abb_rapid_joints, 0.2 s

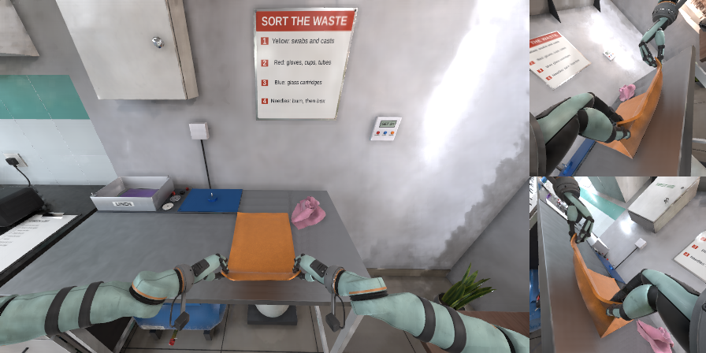R joints 31 55 -52 126 26 -41 58, 424 -84 90, 33 34 -88, 68 57 47, 0, tips 11 31 105, 14 44 106, 3 41 106. L joints 41 70 -67 128 8 -32 81, 419 131 89, 33 -32 -89, -68 57 -46, 0, tips 13 -31 106, 16 -44 106, 4 -42 106. Torso joints 330. Base. Head 1 27. Camera 108 2 596, 87 2 -50, 2 -100 0
T_ROB_R: MoveAbsJ [31.4,55.4,-52.1,125.9,25.9,-41.3,58.4], vmax, fine, tool0;
T_ROB_R: g_MoveTo 0.0;
T_ROB_R: Set_thumb [11.0,30.8,105.5];
T_ROB_R: Set_index [14.4,43.6,105.7];
T_ROB_R: Set_middle [2.8,41.4,105.8];
T_ROB_L: MoveAbsJ [41.1,70.2,-66.7,127.8,7.8,-31.6,80.7], vmax, fine, tool0;
T_ROB_L: g_MoveTo 0.0;
T_ROB_L: Set_thumb [12.8,-30.7,105.9];
T_ROB_L: Set_index [16.4,-43.8,105.8];
T_ROB_L: Set_middle [3.6,-42.2,105.6];
Set_torso [330.4];
Set_base [0.0,0.0,0.0];
Set_head [1.4,27.1];

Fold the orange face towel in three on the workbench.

T_ROB_R: MoveAbsJ [44.8,58.3,-58.4,121.8,42.8,-43.4,55.6], vmax, fine, tool0;
T_ROB_R: Set_thumb [14.5,53.5,96.7];
T_ROB_R: Set_index [16.6,29.3,99.8];
T_ROB_R: Set_middle [4.0,33.7,101.5];
T_ROB_L: MoveAbsJ [58.5,71.8,-78.2,124.2,26.7,-29.3,74.1], vmax, fine, tool0;
T_ROB_L: g_MoveTo 0.4;
T_ROB_L: Set_thumb [15.0,-55.3,96.0];
T_ROB_L: Set_index [16.4,-28.4,98.9];
T_ROB_L: Set_middle [4.1,-35.8,101.6];
Set_base [0.0,0.1,0.0];
Set_head [1.5,27.2];
